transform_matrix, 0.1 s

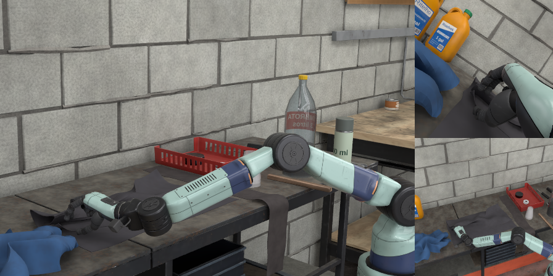R 909 61 937, 66 -34 -67, 57 -36 74, 31, tips 15 24 124, 23 69 126, 6 70 125, -9 40 66, -21 39 60. Camera 687 1647 1524, -7 -97 -22, -100 7 2
matrix: 0.499 0.565 0.657 0.909 0.865 -0.363 -0.345 0.061 0.044 0.741 -0.670 0.937; gripper: 0.031; thumb: 0.015 0.024 0.124; index: 0.023 0.069 0.126; middle: 0.006 0.070 0.125; ring: -0.009 0.040 0.066; little: -0.021 0.039 0.060

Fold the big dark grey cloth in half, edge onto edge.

matrix: 0.539 0.477 0.694 0.918 0.813 -0.511 -0.281 0.062 0.221 0.715 -0.663 0.936; index: 0.024 0.070 0.125; ring: -0.009 0.040 0.065
